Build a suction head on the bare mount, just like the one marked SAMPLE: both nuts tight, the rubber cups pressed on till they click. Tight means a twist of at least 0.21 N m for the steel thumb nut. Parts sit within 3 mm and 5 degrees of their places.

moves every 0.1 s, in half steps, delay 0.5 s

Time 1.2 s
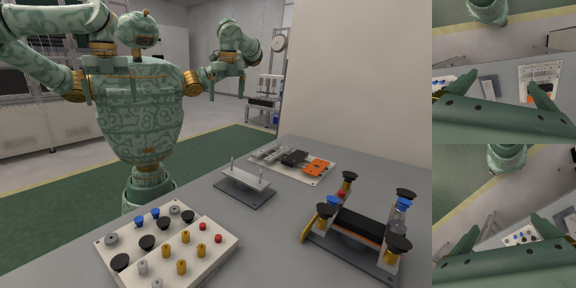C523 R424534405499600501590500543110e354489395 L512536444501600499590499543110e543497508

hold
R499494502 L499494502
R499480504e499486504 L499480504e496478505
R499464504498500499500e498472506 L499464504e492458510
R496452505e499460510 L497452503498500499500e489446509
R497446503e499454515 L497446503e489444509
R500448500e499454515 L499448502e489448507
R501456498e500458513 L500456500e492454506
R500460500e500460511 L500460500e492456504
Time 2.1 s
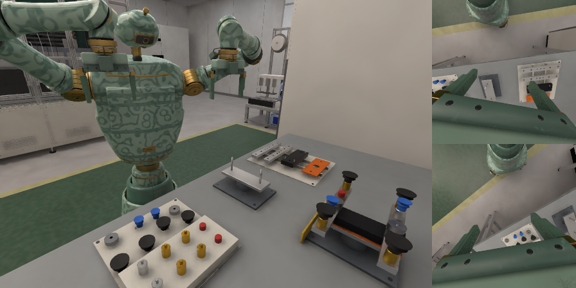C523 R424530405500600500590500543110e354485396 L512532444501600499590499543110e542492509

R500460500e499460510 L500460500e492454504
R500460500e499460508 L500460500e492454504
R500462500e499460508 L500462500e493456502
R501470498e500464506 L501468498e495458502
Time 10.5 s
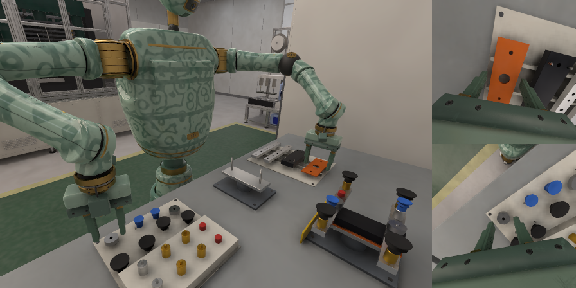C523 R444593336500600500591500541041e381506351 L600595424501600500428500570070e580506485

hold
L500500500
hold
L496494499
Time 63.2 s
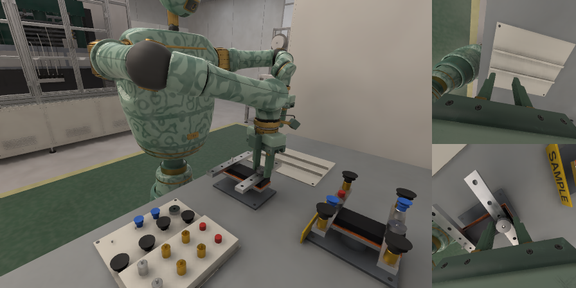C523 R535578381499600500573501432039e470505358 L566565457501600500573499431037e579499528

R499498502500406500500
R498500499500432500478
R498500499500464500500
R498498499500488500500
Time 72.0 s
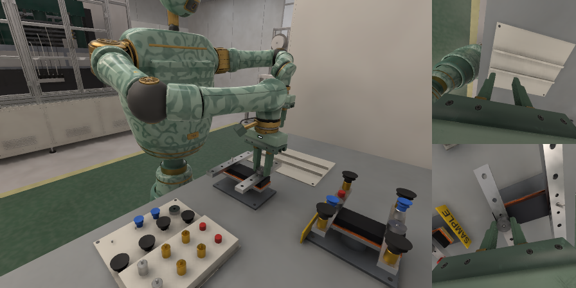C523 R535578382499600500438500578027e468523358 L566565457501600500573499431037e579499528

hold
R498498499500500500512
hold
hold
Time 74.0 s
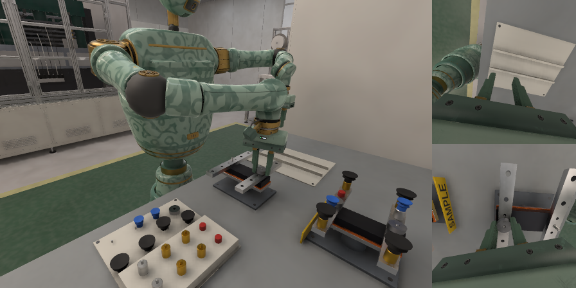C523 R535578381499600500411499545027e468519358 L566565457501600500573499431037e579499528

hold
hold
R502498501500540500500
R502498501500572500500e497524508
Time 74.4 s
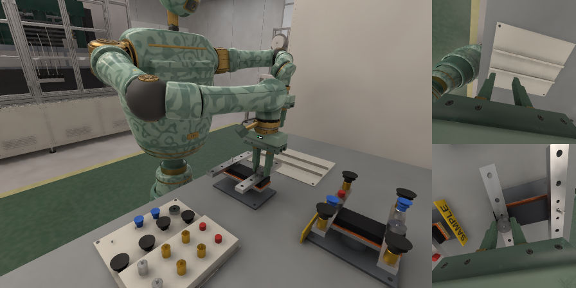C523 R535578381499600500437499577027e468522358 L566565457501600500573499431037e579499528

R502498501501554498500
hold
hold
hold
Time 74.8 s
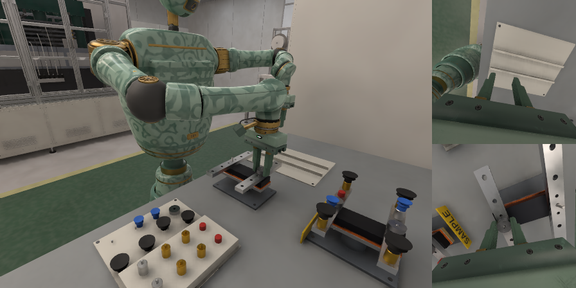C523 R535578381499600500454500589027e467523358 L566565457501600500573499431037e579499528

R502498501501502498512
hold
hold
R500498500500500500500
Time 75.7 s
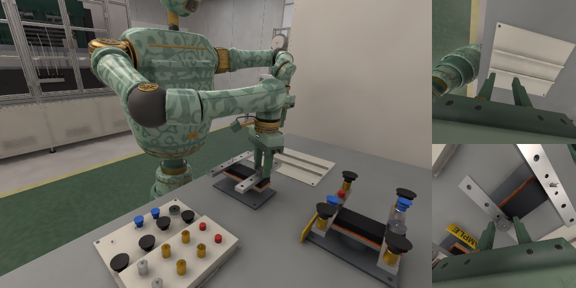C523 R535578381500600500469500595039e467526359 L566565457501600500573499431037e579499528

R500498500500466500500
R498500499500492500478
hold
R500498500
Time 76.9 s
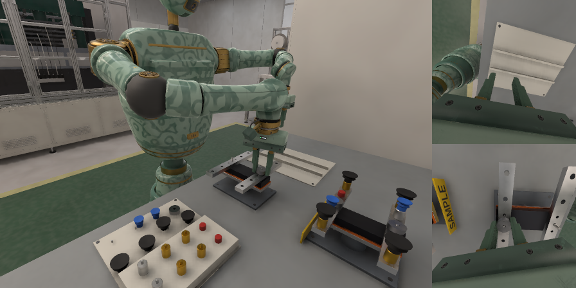C523 R535578381499600501417499555027e468521358 L566565457501600500573499431037e579499528

R500498500500590500500
R500498500500568500500
hold
hold
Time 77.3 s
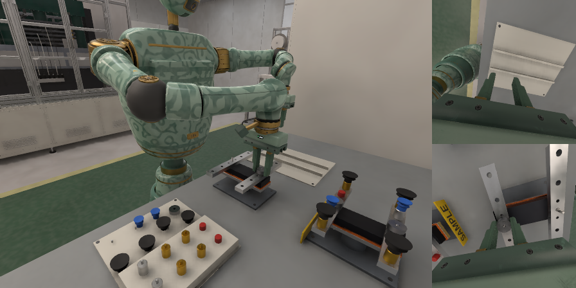C523 R535578381499600500431499572027e468522358 L566565457501600500573499431037e579499528

hold
R500498500500500500512
hold
hold
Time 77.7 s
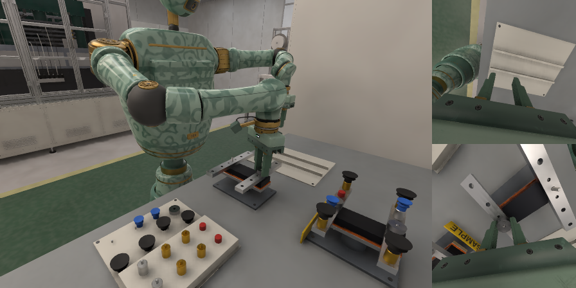C523 R535578381499600500467499595027e467525359 L566565457501600500573499431037e579499528

hold
R499500502500474500500
R500500500500426500500
R500498500501398498500
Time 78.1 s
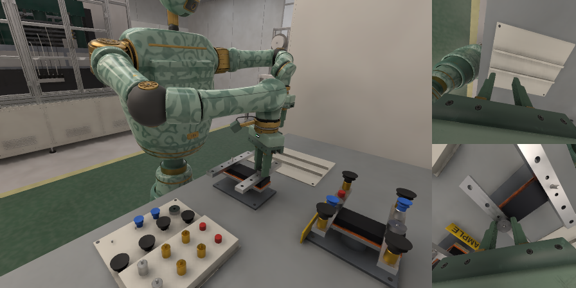C523 R535578381499600500468500595039e467525359 L566565457501600500573499431037e579499528

R498498499501400498500
R497500501498428499500
R499498502498468499500
R499498502500492500478
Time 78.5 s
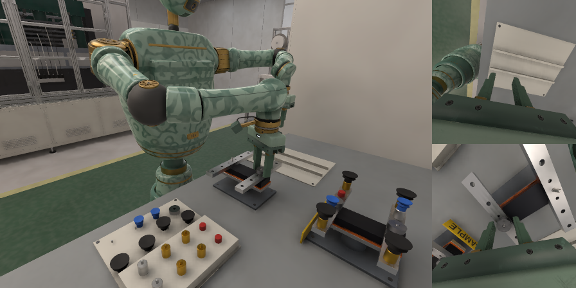C523 R535578381499600500445499583039e468523359 L566565457501600500573499431037e579499528

R500498500
hold
hold
R500498500500528500500
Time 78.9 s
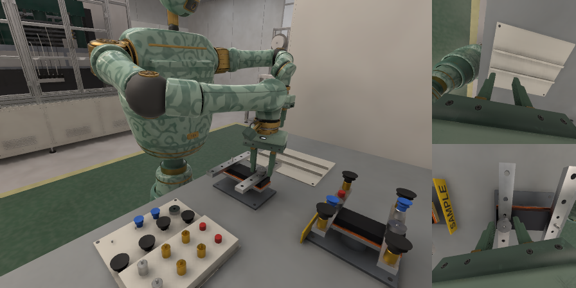C523 R535578381500600500410500544039e468519358 L566565457501600500573499431037e579499528

R500498500500574500500
R500498500502578501500
R500498500502542501500
hold
hold
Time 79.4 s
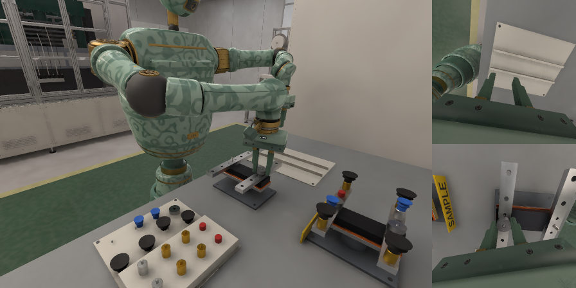C523 R535578382500600500414499551027e468520358 L566565457501600500573499431037e579499528

R500498500500548500500
R498498499500588500500
R498498499502566501500
R500498500502524501500
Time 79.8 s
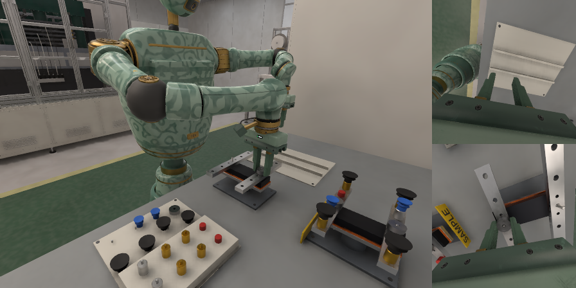C523 R535578381500600500437500578027e468522358 L566565457501600500573499431037e579499528

hold
hold
R498498499500500500512
hold
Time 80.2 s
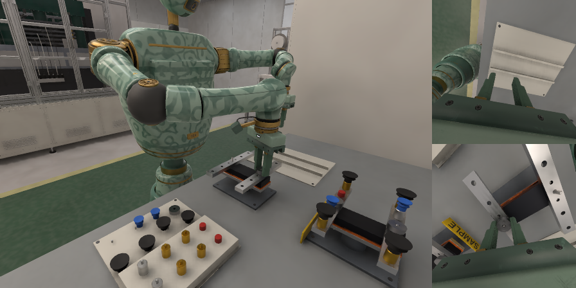C523 R535578381500600500472500596027e467525359 L566565457501600500573499431037e579499528

hold
R499500502
R499500502502490501500
R499500502500450500500e501496498
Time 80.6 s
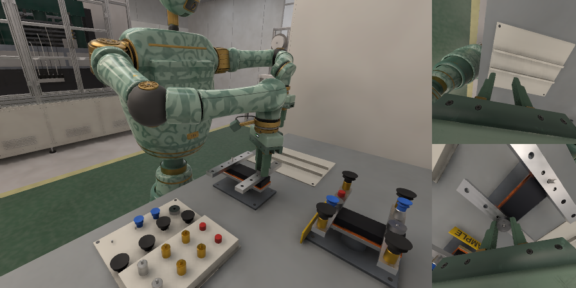C523 R535578381500600500477500597039e467525359 L566565457501600500573499431037e579499528

R498500499498408499500
R498500499500396500500
R500498500500410500500
R500498500500448500500
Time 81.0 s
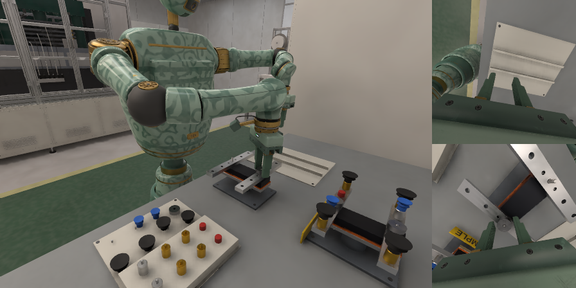C523 R535578381499600501474499596039e467525359 L566565457501600500573499431037e579499528

R499498502500482500478
hold
hold
hold
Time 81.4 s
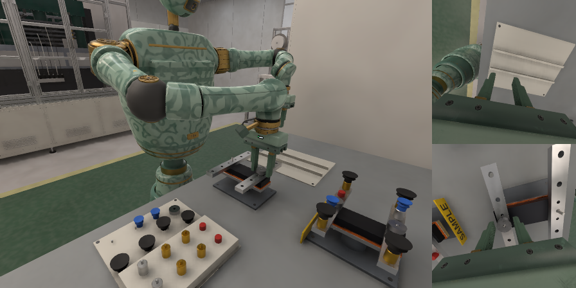C523 R535578381499600500419499558039e468521358 L566565457501600500573499431037e579499528

R500498500501508498500
R500498500501550498500
R500498500500584500500
R500498500500562500500
R500498500500524500500
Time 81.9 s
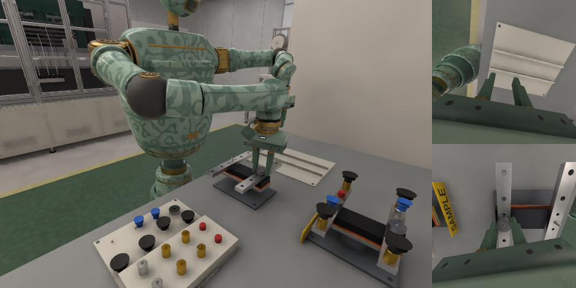C523 R535578381499600501414499551027e468520358 L566565457501600500573499431037e579499528

hold
hold
R500498500500500500512
hold
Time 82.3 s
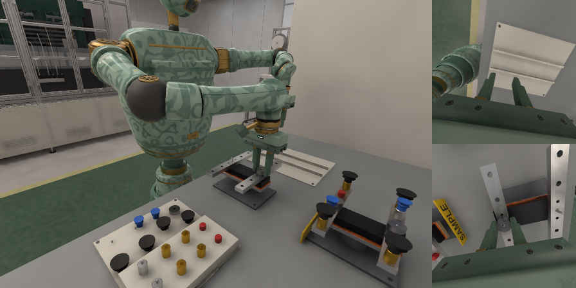C523 R535578381499600501440499580027e467523358 L566565457501600500573499431037e579499528

hold
hold
R499500502500492500500
R499500502500450500500
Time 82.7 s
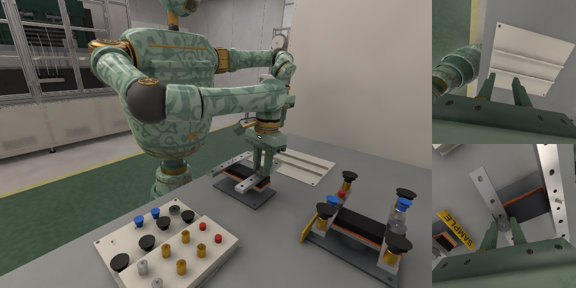C523 R535578381499600501444499583028e467523358 L566565457501600500573499431037e579499528

R498500499498408499500
R498498499498398499500
R500498500500410500500
R500498500500448500500
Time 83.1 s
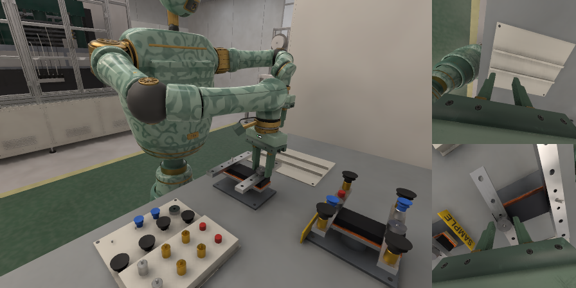C523 R535578381499600501442499582039e468523358 L566565457501600500573499431037e579499528

R499500502500482500478
hold
R500498500
hold
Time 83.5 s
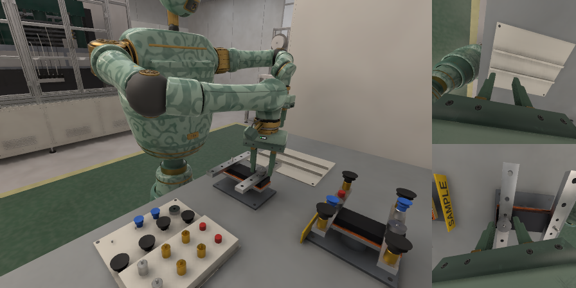C523 R535578381499600500404499527039e468518358 L566565457501600500573499431037e579499528

R500498500501508498500
R500498500501548498500
R500498500501584498500
R500498500501564498500
R500498500501524498500
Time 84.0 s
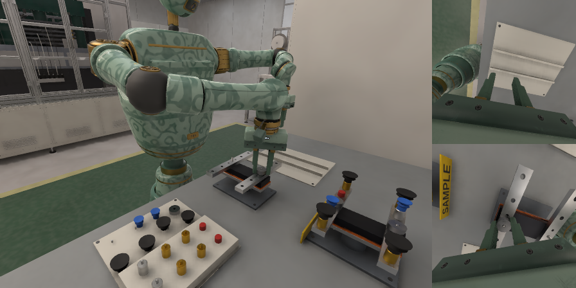C523 R535578381499600500402499519027e468517358 L566565457501600500573499431037e579499528

hold
R500498500500500500500
hold
hold
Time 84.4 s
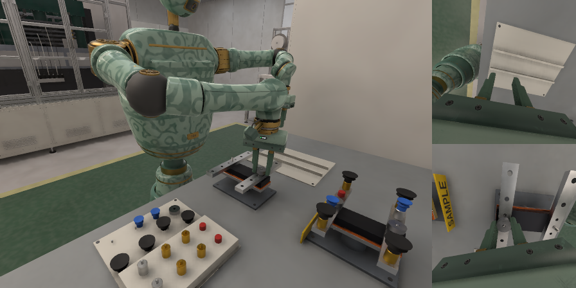C523 R535578381499600500418499557027e468520358 L566565457501600500573499431037e579499528

R500498500500542500500
R500498500500578500500
R500498500500558500500
R500498500500522500500
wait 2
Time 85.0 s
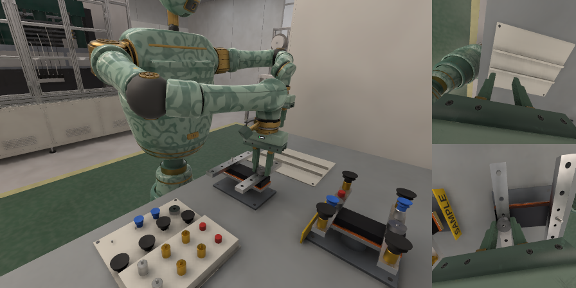C523 R535578381499600500422499562027e468521358 L566565457501600500573499431037e579499528

R500498500500498500512
hold
hold
hold
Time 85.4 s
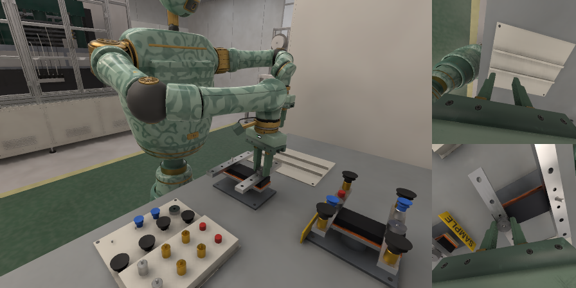C523 R535578381499600500448500585027e468523358 L566565457501600500573499431037e579499528

R499500502500492500500
R499500502500452500500
R498498499500408500500
R498498499500398500500e499484496
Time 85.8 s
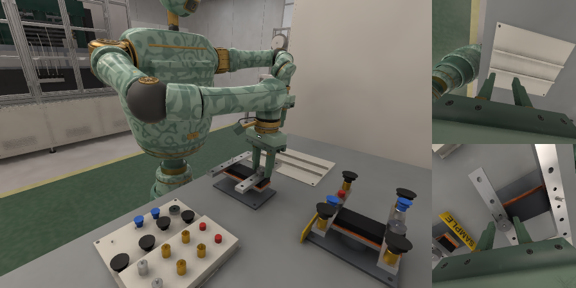C523 R535578381499600500447500585039e468523358 L566565457501600500573499431037e579499528

R498500499500412500500
R500500500500448500500
R500498500500482500478
hold
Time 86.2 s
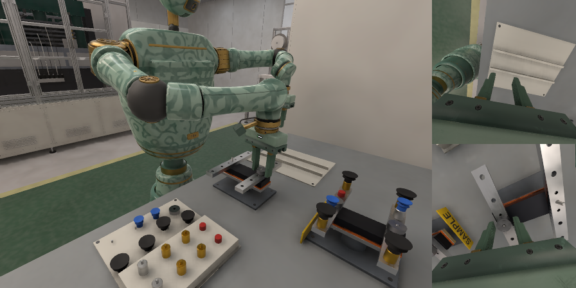C523 R535578382499600500428499569039e468520358 L566565457501600500573499431037e579499528

R500498500501500498500
hold
R500498500501508498500
R500498500500548500500
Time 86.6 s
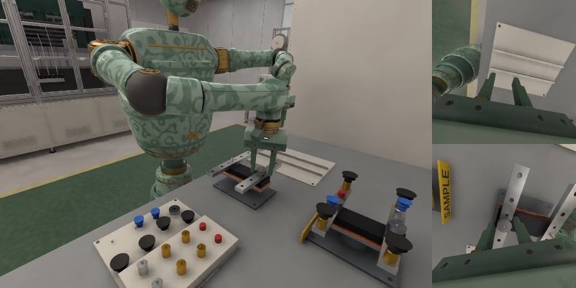C523 R535578381499600500403499523037e468518358 L566565457501600500573499431037e579499528

R500498500500584500500
R500498500500564500500
R500498500500524500500
hold
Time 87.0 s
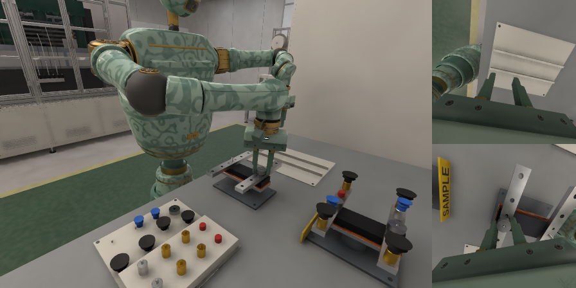C523 R535578381499600501403499525027e468519358 L566565457501600500573499431037e579499528

hold
R500498500500548500500
R500498500500588500500
R502498501500566500500
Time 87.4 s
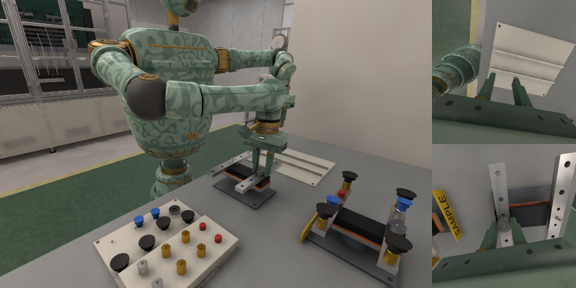C523 R535578381499600501421499562027e468521358 L566565457501600500573499431037e579499528

hold
R502498501500504500500
hold
R500498500500500500512
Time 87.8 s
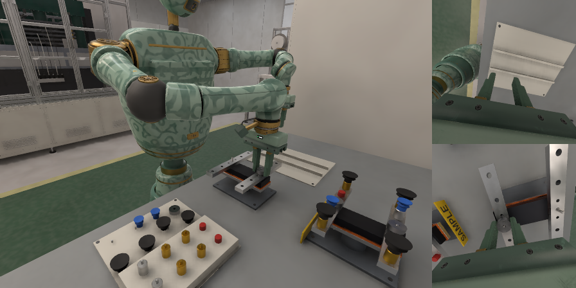C523 R535578381499600500445499584027e467523358 L566565457501600500573499431037e579499528

hold
hold
hold
R500498500500492500500
R500500500500450500500
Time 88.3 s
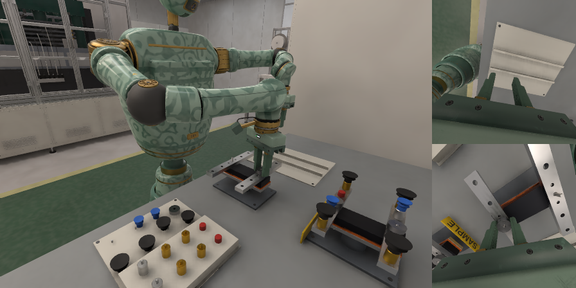C523 R535578381499600500455499589027e467524359 L566565457501600500573499431037e579499528

R499500502500408500500
R497500501500398500500
R498498499499412497500
R498498499500446500500
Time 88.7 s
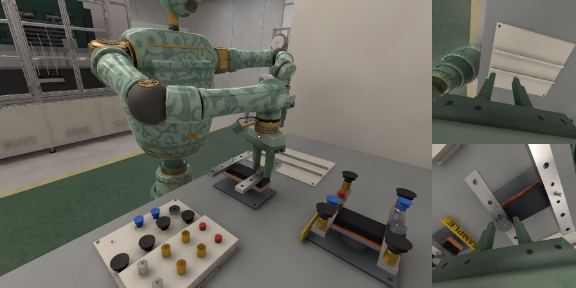C523 R535578381499600500454499589039e468524359 L566565457501600500573499431037e579499528

R500498500500482500478
R499500502500498500500
hold
hold
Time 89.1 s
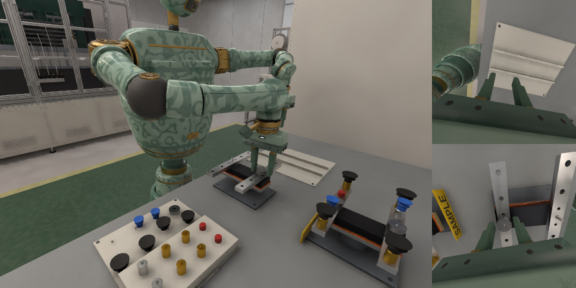C523 R535578381500600500408500539039e468519358 L566565457501600500573499431037e579499528

R500500500500508500500
R500500500500540500500
R500500500500570500500
R500500500500554500500
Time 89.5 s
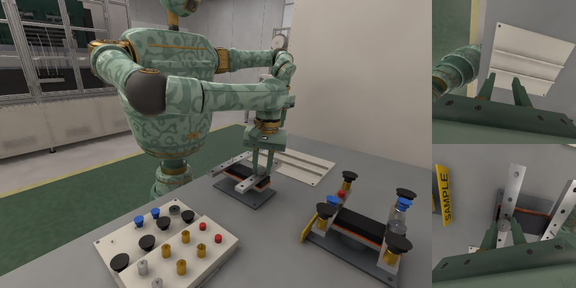C523 R535578381499600500405499531027e468518358 L566565457501600500573499431037e579499528

hold
hold
hold
R500500500500548500500
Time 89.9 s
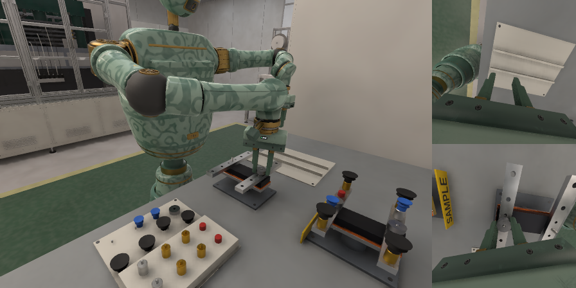C523 R535578381499600500413499549027e468520358 L566565457501600500573499431037e579499528

R500500500500590500500
R500498500500566500500
R500498500500524500500
hold
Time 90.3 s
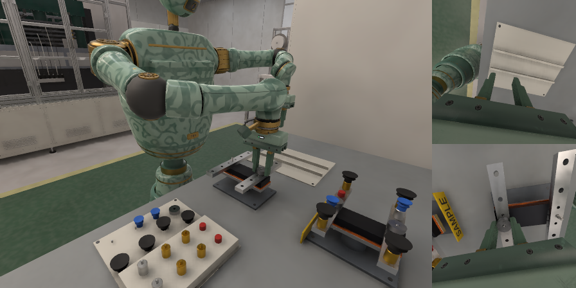C523 R535578381499600500422499563027e468521358 L566565457501600500573499431037e579499528

hold
R500498500500500500512
hold
R500500500
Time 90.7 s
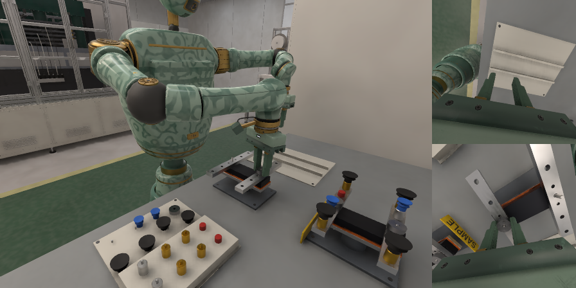C523 R535578381499600500456500590027e467523358 L566565457501600500573499431037e579499528

hold
R499500502500492500500
R499498502500450500500
R500498500500406500500
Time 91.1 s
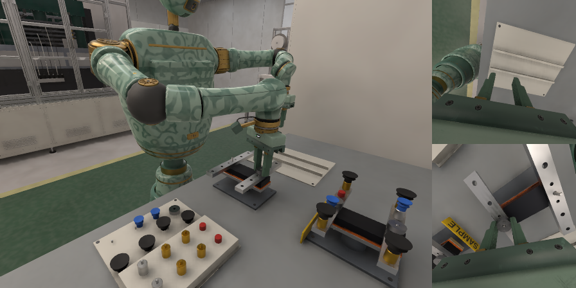C523 R535578381499600500456500590039e467523359 L566565457501600500573499431037e579499528

R498500499500386500500
R498500499501380498500
R500498500501380498500
R499498502498382499500e503480499
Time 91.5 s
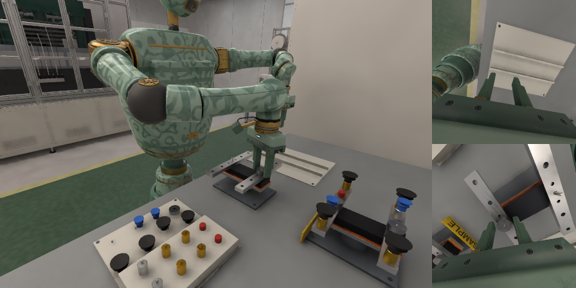C523 R535578381499600500450500587039e468522358 L566565457501600500573499431037e579499528

R499498502498382499500
R500498500498380499500
R498498499500382500500
R498498499500388500500
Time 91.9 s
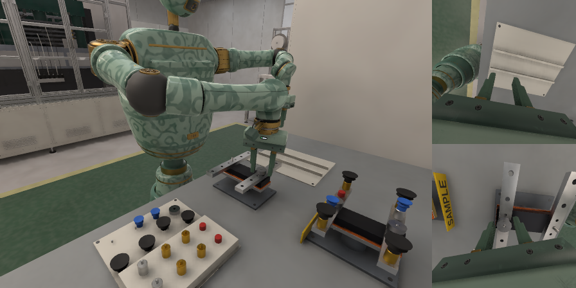C523 R535578381500600501402499519039e468516357 L566565457501600500573499431037e579499528

R500500500500418500500
R499498502500454500478
R499500502500480500500
R500498500
